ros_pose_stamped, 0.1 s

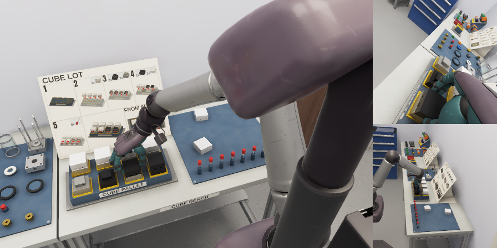R 454 324 890, 1 0 -100, -1 100 0, 46, tips 14 16 124, 24 78 125, 6 78 125, -10 43 56, -22 42 51. Base. Camera -199 336 1602, 72 -22 -65, -31 -95 -2
pose: {position: {x: 0.4540, y: 0.3241, z: 0.8899}, orientation: {x: -0.006, y: 1.000, z: 0.001, w: 0.003}}
gripper: {position: 0.0465}
thumb: {thumb_x: 0.0144, thumb_y: 0.0164, thumb_z: 0.1244}
index: {index_x: 0.0240, index_y: 0.0777, index_z: 0.1254}
middle: {middle_x: 0.0062, middle_y: 0.0781, middle_z: 0.1251}
ring: {ring_x: -0.0101, ring_y: 0.0431, ring_z: 0.0557}
little: {little_x: -0.0220, little_y: 0.0419, little_z: 0.0507}
base: {forward: 0.0000, left: 0.0000, turn_left: 0.000}

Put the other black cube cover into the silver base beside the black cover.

pose: {position: {x: 0.4540, y: 0.3239, z: 0.8883}, orientation: {x: -0.006, y: 1.000, z: 0.001, w: 0.003}}
gripper: {position: 0.0540}
thumb: {thumb_x: 0.0144, thumb_y: 0.0124, thumb_z: 0.1243}
index: {index_x: 0.0240, index_y: 0.0827, index_z: 0.1255}
middle: {middle_x: 0.0062, middle_y: 0.0830, middle_z: 0.1251}
ring: {ring_x: -0.0102, ring_y: 0.0434, ring_z: 0.0556}
little: {little_x: -0.0216, little_y: 0.0419, little_z: 0.0507}
base: {forward: -0.0001, left: -0.0002, turn_left: 0.000}
